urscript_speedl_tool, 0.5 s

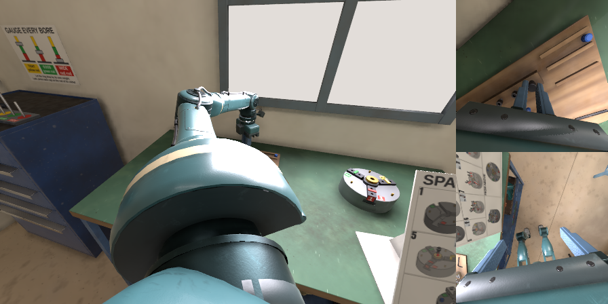R 451 155 -81, 0 100 0, 18 0 -98, 110. L 81 433 689, 1 100 1, 45 0 -89, 16. Base. Head 80 34. Camera 487, 0 56 83, 100 0 0

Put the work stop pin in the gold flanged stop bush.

speedl(in_tool([0.000, 0.000, 0.000, 0.00, 0.00, 0.00]), a=5) # right
rq_move(0) # right
speedl(in_tool([0.049, 0.099, -0.126, -0.01, 0.00, 0.10]), a=5) # left
rq_move(234) # left
set_base([0.000, 0.000, 0.000])
set_head([0.00, 0.00])
